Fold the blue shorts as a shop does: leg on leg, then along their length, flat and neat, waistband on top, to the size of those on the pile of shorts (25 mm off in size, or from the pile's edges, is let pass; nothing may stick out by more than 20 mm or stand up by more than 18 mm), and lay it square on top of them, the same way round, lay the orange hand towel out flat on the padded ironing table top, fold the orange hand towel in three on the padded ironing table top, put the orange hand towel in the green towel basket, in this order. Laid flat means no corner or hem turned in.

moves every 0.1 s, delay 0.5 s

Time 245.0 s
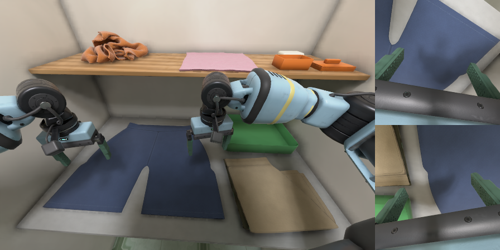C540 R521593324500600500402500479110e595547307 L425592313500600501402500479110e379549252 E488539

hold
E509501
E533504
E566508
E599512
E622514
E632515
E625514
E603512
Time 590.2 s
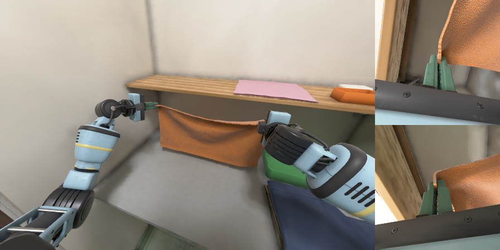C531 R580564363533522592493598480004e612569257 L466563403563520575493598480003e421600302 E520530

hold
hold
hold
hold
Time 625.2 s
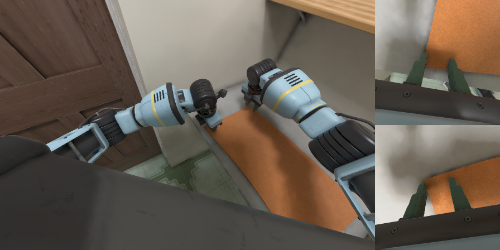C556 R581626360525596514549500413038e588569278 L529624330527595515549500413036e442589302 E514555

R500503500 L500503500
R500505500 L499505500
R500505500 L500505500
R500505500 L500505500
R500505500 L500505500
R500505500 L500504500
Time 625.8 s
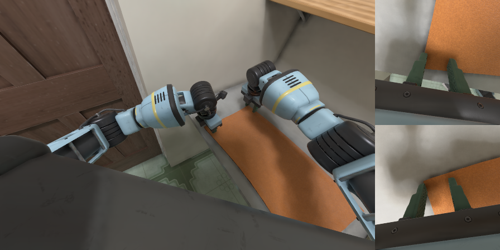C556 R581627360525596514549500413038e588569278 L529625330527595515549500413036e442589302 E514555

L500504500
L500504500
hold
R500504500
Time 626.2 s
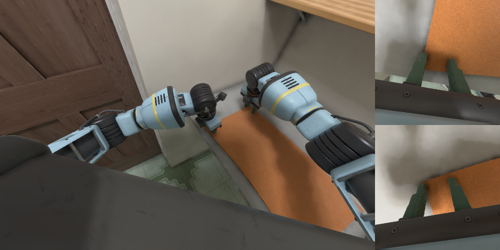C556 R581628360525596514549500413038e587570278 L529627330527595515549500413036e441590301 E514555

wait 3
R500504499500500500493 L500503500500500500497
L501503499
R501503498500500501490 L501503498500500500494
R501504498
R501504498500500500496 L501504498499500501495
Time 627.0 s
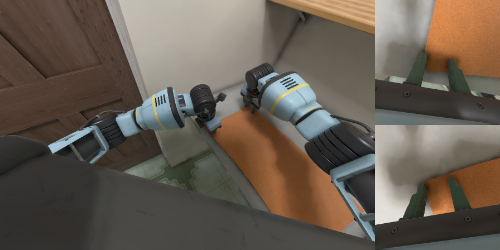C556 R581629360526596514549500413038e587570279 L529628330527595515549500413036e441590301 E514555

R502504497 L501504497
R502504497499500500495 L501503497500500500495
R502504497
R502505497499500500495 L501504498499500500495
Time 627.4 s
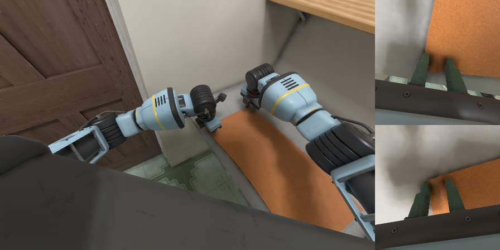C556 R581628360525596515550501413027e588570278 L530627330527595516549500413028e441590301 E514555

L502503497
R502504497500500500496 L502503497500500501496
R502504496 L502504496
R502505497499500501497 L502503497499500500497
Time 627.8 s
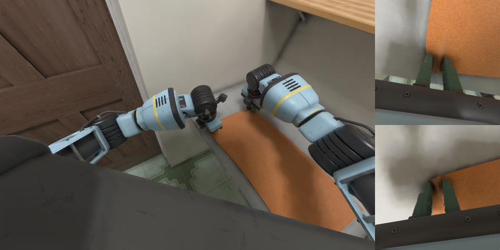C556 R582629359526596515550500413018e589571277 L530627329527595516549500413018e442590301 E514555

R502505497 L502503497
R502504497 L502504497
R503504496 L502503496
hold
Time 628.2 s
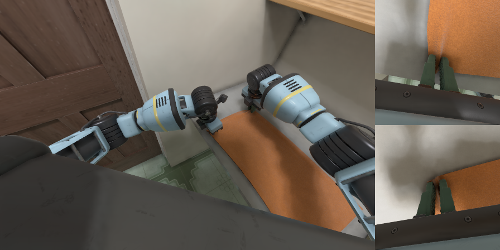C556 R582628358526595516550501413009e591571276 L530628329527595516550501413009e442591301 E514555

R502504497499500500490 L501504497500501500490
hold
R502505498 L501503498
hold
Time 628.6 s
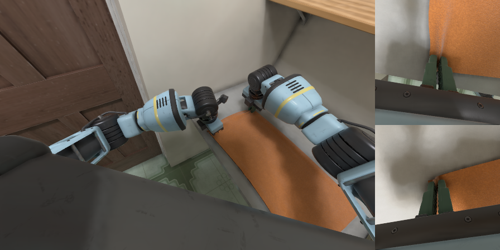C556 R583628358525596515550501413005e592571276 L531627328527595516550500413005e443591301 E514555

hold
hold
hold
R502500497500501500500 L501500498
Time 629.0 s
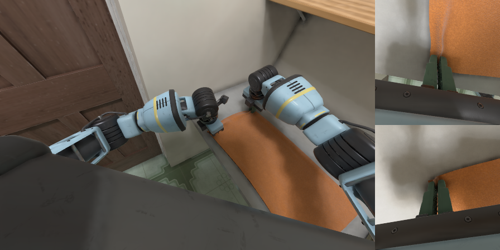C556 R583629357525596515550501413004e593572276 L531627327527595516549500413004e442591301 E514555

R503496496 L502496497500500501500
R504493496501500500500 L503492496
R503490496501500501500 L503489496501500501500
R502489495501500501500 L503488495
R503488495502500501500 L503488494501500501500
R504488493502500501500 L504488493
R505488492502500501500 L505488493501500501500
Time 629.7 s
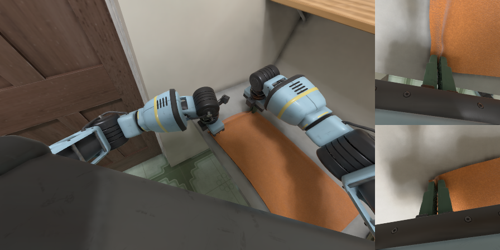C556 R584627356525596516549502413004e595571274 L531626326526595516549501413004e443590301 E514555

R506488491 L506488491502500501500
R506488490501500501500 L507488490
R507488489502500502500 L508488489501500501500
R508489487502500502500 L508488487501500501500
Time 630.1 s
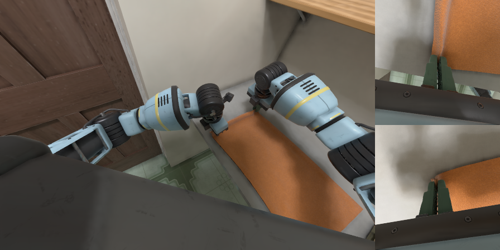C556 R585621353523595518549505413004e601571272 L533620324525595517549502413004e445588302 E514555

R509489485502500501500 L509488486502500501500
R510489484502500501500 L510489485502500501500
R510490484502500502500 L511490484502500501500e513492502
R511492483502500502500 L511491482e512486505
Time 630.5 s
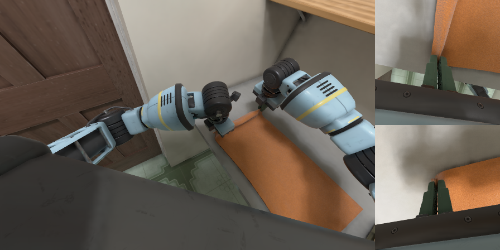C556 R588616349522595521549508413004e607570268 L536615319524595519549505413004e449586303 E514555

R512493481502500501500 L511493482501500501500e512483506
R512494480502500501500 L512494481501500501500e514483505
R512495480502500502500 L513495480502500501500e516488501
R513497480502500502500 L513496479e518489500
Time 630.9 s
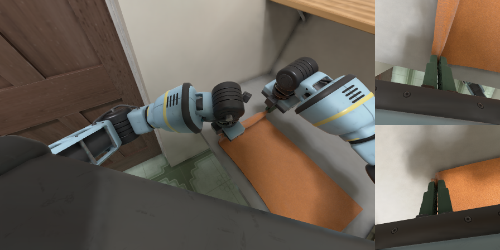C556 R592611342520595524549512414004e616570261 L541610313523595522549508413004e455584303 E514555

R513499480503501502500 L513498479501500501500e517487500
R513500479 L513500480502500502500e518491497
R512501480502500501500 L512502480e518496494
R512504480503500502500 L512504481501500501500e517494496
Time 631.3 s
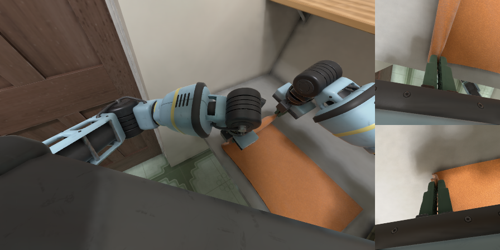C556 R597608334518594527549515414004e624570253 L546607304522595524549510414004e461577305 E514555

R512505481503500502500 L512504482502500501500e516489497
R512506482 L511505482502500501500e516493495
R511507483502500501500 L510507483
R509509484502500502500 L509510484501500501500
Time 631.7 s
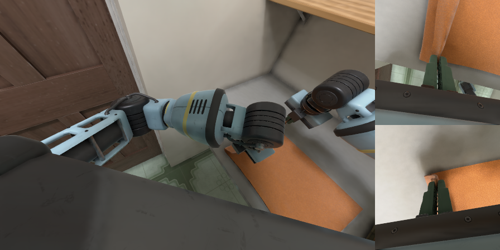C556 R603608325517594530548519414004e631570242 L552607295520595526549513414004e469574304 E514555

R509509486503500502500 L509509485502500501500
R509510486 L509510486502500501500
R508511487502500501500 L508510488
R506511489502500502500 L506511489501500501500
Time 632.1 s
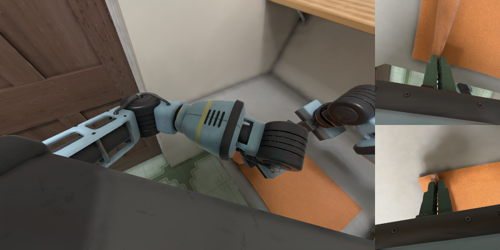C556 R608611316515593534548523415004e637570231 L557610287519594528549515414004e476571302 E514555

R506511491502500502500 L505511491502500501500
R505511492502500501500 L505511492
R504512493502500501500 L505511493501500500500
R504511494502500501500 L504511494501500501500
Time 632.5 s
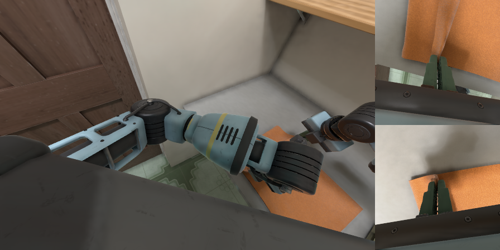C556 R612615310513592537547527416004e640569222 L561614281518594529549518414004e482573298 E514555

R503511494502500501500 L503511495501500501500
R502510495502500501500 L502510495501500500500
R502510497 L502510497501500500500
R502509498501500501500 L501509498501500501500
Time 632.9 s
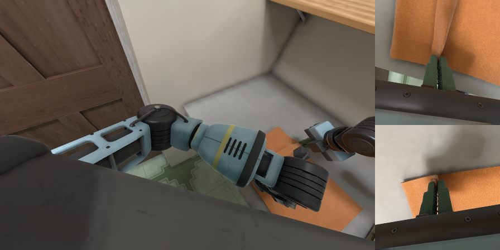C556 R614620307511591539547530417004e641568216 L563619278517593531549520415004e485575295 E514555

L501505499
R500501499501500500500 L500501500501500500500
L500500500
R500501500
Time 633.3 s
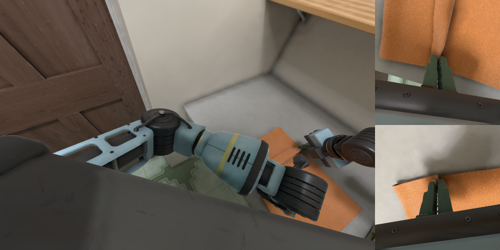C556 R616624305510590541546532418004e642568213 L564623276516593532549521415004e487577293 E514555

R501501501499500500510 L500500500499500500510
R500500501497500498506 L499500501498500499506
R499499501494500496511 L499499501497501498508
R499500502492500496500 L499499501496501497500
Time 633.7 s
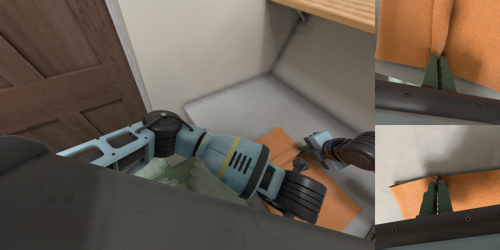C556 R616625304510590542546534418004e642568212 L565625275516593533548522415004e487577292 E514555

R499500502492500496519 L499499501495500497509
R499499501492500496500 L500500502495500497500
R499500501492500495506 L500500501495500497507
R499501502492500495500 L499500501495500497500
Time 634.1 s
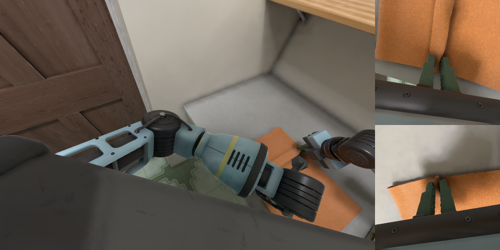C556 R616625305513592538547528416010e641569214 L564624276518594531548519415020e485577293 E514555

R499501502492500496507 L499500502495500497506
R500500501493500496500 L499500502495500498500
R500500500494500496500 L500501501495500498500
R501500499495500497500 L501501498496500498500
